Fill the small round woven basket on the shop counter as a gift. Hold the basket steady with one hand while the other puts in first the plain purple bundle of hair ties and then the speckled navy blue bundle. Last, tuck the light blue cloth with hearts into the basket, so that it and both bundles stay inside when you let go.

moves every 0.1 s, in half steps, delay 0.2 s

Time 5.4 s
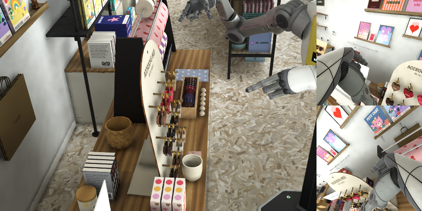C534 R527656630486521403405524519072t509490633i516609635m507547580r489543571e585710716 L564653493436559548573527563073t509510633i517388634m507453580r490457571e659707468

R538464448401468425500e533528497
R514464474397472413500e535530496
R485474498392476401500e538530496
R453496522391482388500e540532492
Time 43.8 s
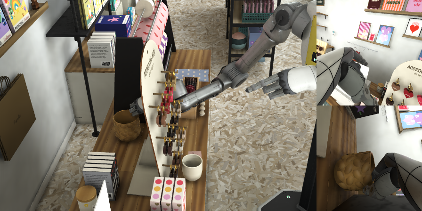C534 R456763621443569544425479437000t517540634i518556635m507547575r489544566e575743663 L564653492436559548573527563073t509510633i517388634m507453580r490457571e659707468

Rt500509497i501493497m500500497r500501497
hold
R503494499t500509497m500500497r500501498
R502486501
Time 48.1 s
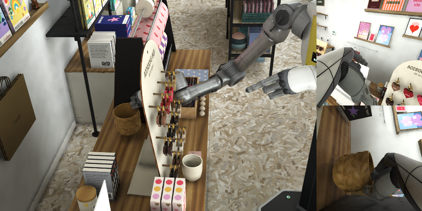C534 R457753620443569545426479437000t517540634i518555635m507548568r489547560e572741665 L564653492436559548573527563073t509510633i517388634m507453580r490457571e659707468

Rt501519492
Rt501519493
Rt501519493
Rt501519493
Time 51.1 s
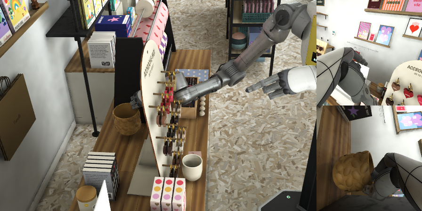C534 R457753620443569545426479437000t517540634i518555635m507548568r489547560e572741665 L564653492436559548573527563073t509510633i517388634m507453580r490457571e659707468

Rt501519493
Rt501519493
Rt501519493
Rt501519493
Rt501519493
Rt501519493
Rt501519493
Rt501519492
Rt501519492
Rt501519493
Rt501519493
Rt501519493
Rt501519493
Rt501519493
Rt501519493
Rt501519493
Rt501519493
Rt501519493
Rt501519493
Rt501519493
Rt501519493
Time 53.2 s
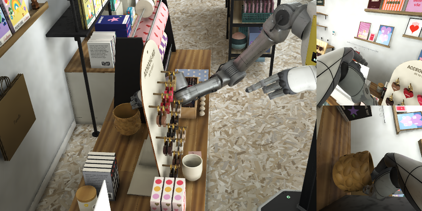C534 R457753620443569545426479437000t517541634i518555635m507548568r489547560e572741665 L564653492436559548573527563073t509510633i517388634m507453580r490457571e659707468

Rt501519492
Rt501519492
Rt501519493
R514496497500498500500t501519493 L502502504497502501500t501495501i500508502
R533496493500494500500t501519493 L499508513493508500500t502491501i500512502
R552494488500490500500t501519493 L497514524487514499500t502489501i500513501
R567494488500488500500t501519493e532508535 L494520532481520497500t502490500i500511500
R574494495500486500500t501519493 L490524539477526495500t502491500i500509500
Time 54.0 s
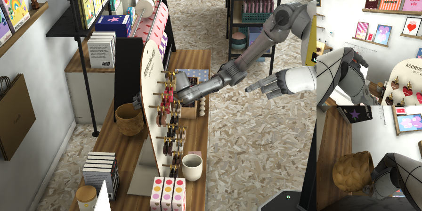C534 R461753619442569543427479435000t517540634i518555635m507548568r489547560e574741666 L563655494438561549575529559061t510503634i517398636m507453580r490457571e659707468

R573496504500484500500t501519493 L487528544476528497500t502491500i500509500
R570498509498482499500t501519493 L487530546475528498500t502490500i500510500
R570500513498484499500t501519493 L487532546475530498500t502490500i500510500
R566498519500486500500t501519493 L487532546475530498500t502491500i500510500
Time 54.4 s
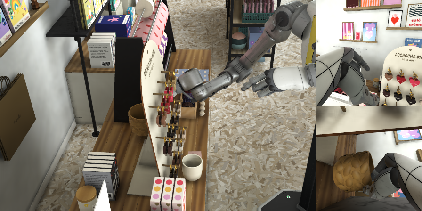C534 R475753618437569536435479427000t517540634i518555635m507548568r489547560e582743675 L561661502448571548585535540043t512491634i517411636m507453580r490457571e658706468

R565498520500488500500t501519493 L488532545475530498500t502492500i500505500
R564498522500492500500t501519493 L490532546476530501500t501493500i499505500
R563498524500494500500t501519493 L489532547477532502500t499500500i500506499
R563496524t501519492 L489532547477532502500t501488497i502519495m500500497r500499498
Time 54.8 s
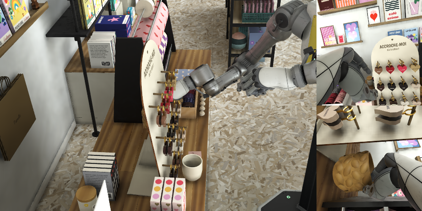C534 R490753622434569530443479421000t517540634i518555635m507548568r489547560e595742688 L557669513460581543591540510025t514478634i516421636m507453580r490457571e656704468

R564498522500498500500t501519493 L489532547477532502500t500499500i500501500m499500500r499500500
R568498520t501519493 L489532547479532503500t500499500i500498501m500500501
R571500515t501519493 L488532549481532504500t500502501i499491502r500500501
R575500509500502500500t501519493 L491534548481532504500
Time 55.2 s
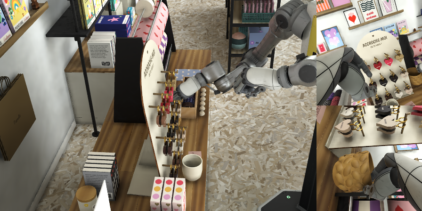C534 R503753626434569528444479420000t517541634i518555635m507548568r489547560e607741695 L555676523468587538590540482018t514475634i517428635m506453580r489457571e652702469

R576502503500504500500t501519493 L491534548480532506500
R572506498500504500500t501519493 L491534548481532507500
R567512495500504500500t501519493 L489534550483534508500
R554518497t501519493 L489534550483534508500
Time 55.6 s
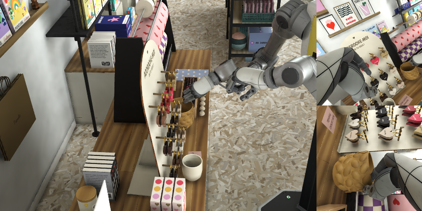C534 R518754628434569529443479421000t517540634i518555635m507548568r489547560e621743696 L552684533473591532581539456019t515474634i517424636m507453580r489456571e647701471

R537524498500502500500t501519493 L489536550483534508500e469502523
R520528498t501519492 L489534550485532509500
R510528499t501519492 L491534548486532510500
R507524500t501519493 L492528542487528509500
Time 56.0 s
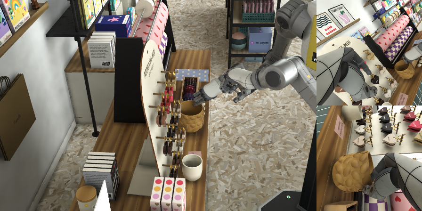C534 R526758627435569530442479422000t517540634i518555635m507548568r489547560e630744694 L549691542475593527567537436019t515474634i517424636m507453580r489456571e643700474

R504522500t501519493 L496524536490524508500
R504514500t501519493 L499514523492516505500
Rt501519493 L502506511
Rt501519493 L502500501499502502500
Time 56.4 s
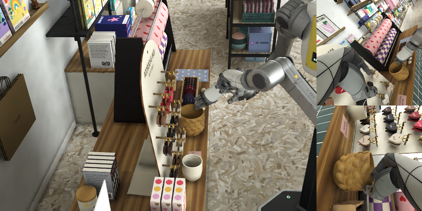C534 R527763627435569531441479422000t517541634i518555635m507548568r489547560e634745692 L547697550474594524552534422019t515474634i517424636m507453580r489456571e637700478

Rt501519493
Rt501519493
Rt501519493
Rt501519493 L504498500
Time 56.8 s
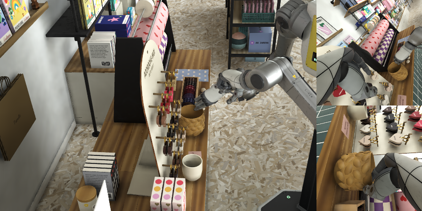C534 R527763627435569530441479422000t517541634i518555635m507548568r489547560e635745692 L547698551474594524550534420019t515474634i517424636m507453580r489456571e637700479

R503500499t500514495i502487494
Rt500505498i501495498
Rt500499500i501500500
Ri500501500
Rt500499500
R503498499i500501500
Rt500497500i500502500
Rt499493500i499510500m500499503r500499503
Rt498490500i498512500m500500505r500499505
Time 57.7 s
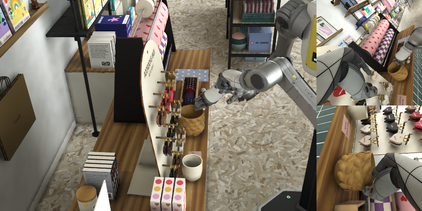C534 R527764627435569530441479422000t517538634i518558635m507548568r489547560e635745692 L547698551474594524550534420019t515474634i517424636m507453580r489456571e637700479

Rt498489500i498514500m500497505r500499506
Rt499491500i499511500m500499506r500499506
Rt499495500m500501504r500499505
Rt500499500m500501504r500498504
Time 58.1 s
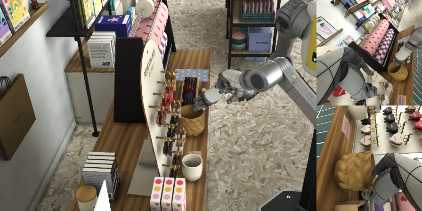C534 R527764627435569530442479422014t515528634i517570635m507547573r489546565e635745692 L547698551474594524550534420019t515474634i517424636m507453580r489456571e637700479

hold
Rm499500502
Rm499500502
R503494499m500500502 L503500502
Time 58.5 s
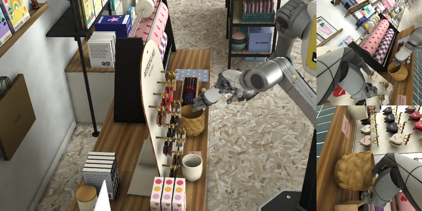C534 R527764627435569530442479422021t514524634i516577635m507547578r489543571e635745692 L547698551474594524550534420019t515474634i517424636m507453580r489456571e637700479

R501480498e481498507 L501506510498506503500
R499466497e472496511 L498514522496514507500
R499456497501502498500 L494526536494524510500
R497454501503502495500 L492534550490530512500
R494466506506506487500 L491538556490532515500
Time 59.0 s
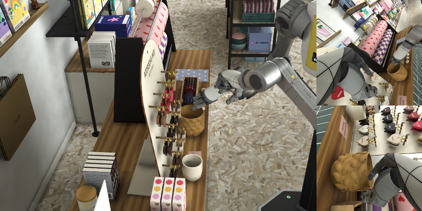C534 R526759627435569530441479422021t514525634i516577635m507547580r489543571e630744693 L546700554473593523544534417019t515474634i517424636m507453580r489456571e635701481

R489478510508508477500 L491540558490534515500
R487486513512510470500 L491542556491536518500
R486488515514512466500 L491544558491536518500
R487490517514512464500 L491544558493536519500
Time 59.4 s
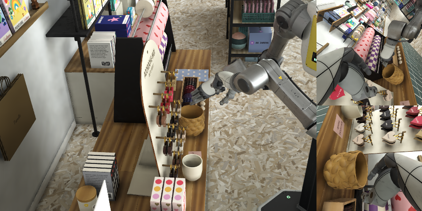C534 R525754628442574535437487423021t514525634i516577635m507547580r489543571e621744694 L544707564470592524522531408019t515474634i517424636m507453580r489456571e630702486

R487490520514510464500 L491544558493534519500
R488488526514508464500 L492546561493534522500
R488490530514506464500 L494546562495534523500
R487490539512502463500 L494546562495534523500
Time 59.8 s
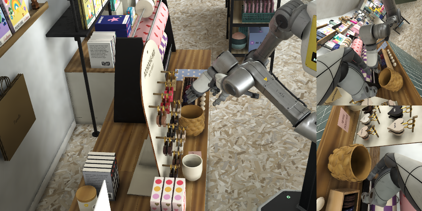C534 R523753632464581546432511428021t514525634i516577635m507547580r489543571e603743691 L541717576464589527494526404019t515474634i517424636m507453580r489456571e624704494

R489492547509498463500 L492546561497532524500
R493494560503488469500 L492546561497530524500
R500496571496478476500 L495546561497530527500
R509498572489470488500 L495546561496528528500
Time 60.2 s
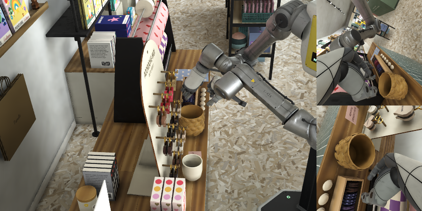C534 R520752640486583553437534430021t514525634i516577635m507547580r489543571e590738691 L538727590457584534467520408019t515474634i517424636m507453580r489456571e620706504

R513500565484468499500 L496546559497528531500e482502543
R515502555481468507500 L496544559497528531500e477482533
R517502548481470512500 L493544555497526531500e473472528
R515504543481472514500 L493546552497526531500e472470532
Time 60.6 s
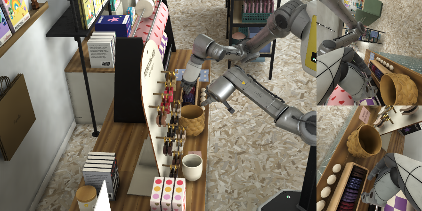C534 R521752654485588546456535418021t514525634i516577635m507547580r489543571e598732703 L535737603449575542445509417019t515474634i517424636m507453580r489456571e616709514

R515504540481472514500 L494544551496524528500e472472537
R515504536481476514500 L494536546497522524500e477474540
R514504530483480513500 L497530538498518522500e479480537
R511502524486484510500 L499522528499514516500e487486532
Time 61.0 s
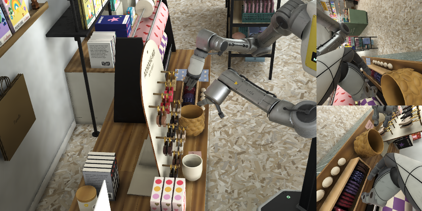C534 R523753664468591526474518405021t514525634i516577635m507547580r489543571e618728713 L533747616443564551429492430019t515474634i517424636m507453580r489456571e610702522

R509500515491488506500 L500516519498510511500e490492527
R506498509495494504500 L501506510498504506500e494496517
R503500502499498502500 Le497498508
R503498499
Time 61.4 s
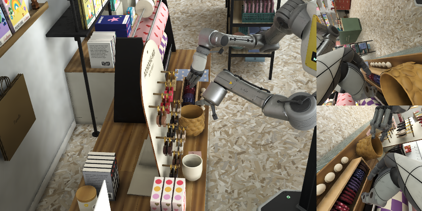C534 R524754667460591515483509402021t514525634i516577635m507547580r489543571e624726714 L532752622441558556424484437019t515474634i517424636m507453580r489456571e608700526

hold
hold
hold
hold
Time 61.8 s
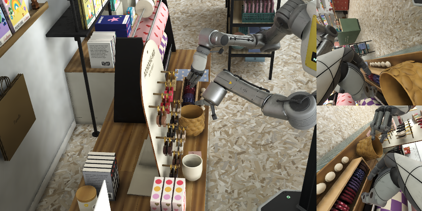C534 R524754668460590514484508402021t514525634i516577635m507547580r489543571e625726715 L532752622441558556424483437019t515474634i517424636m507453580r489456571e608700526

L506496499
hold
L506496499
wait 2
R499510497 L501514503500502500500e496494514
